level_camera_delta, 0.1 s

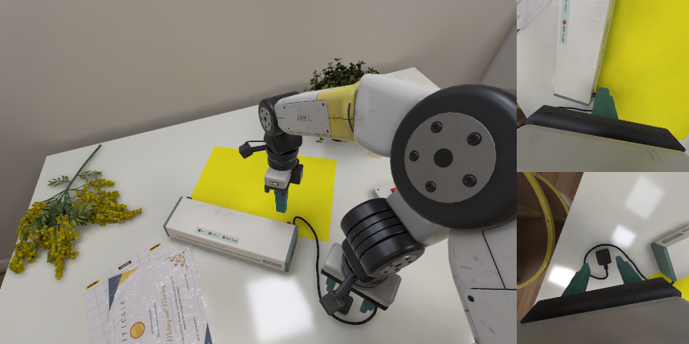R 116 590 152, 0 100 0, -82 0 57, 58. L -4 596 367, -6 98 -18, 32 19 93, 0. Camera 678, -8 77 63, 99 10 0

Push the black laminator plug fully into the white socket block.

R498501499500500500500 L500500500
